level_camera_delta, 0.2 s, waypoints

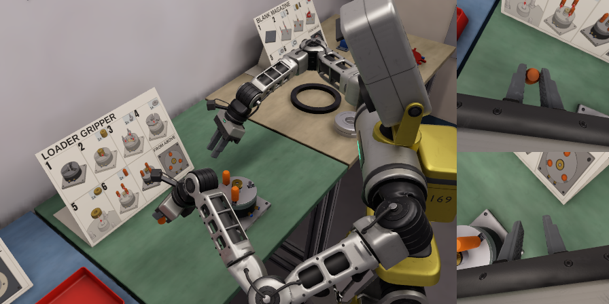R -56 865 1034, -52 83 -19, -34 0 94, 30. L -186 850 769, -57 77 29, 46 0 89, 20. Base. Camera 990, -1 64 76, 100 1 0

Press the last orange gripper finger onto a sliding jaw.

R500500500500500500500 L539485529500509499490 B500500500
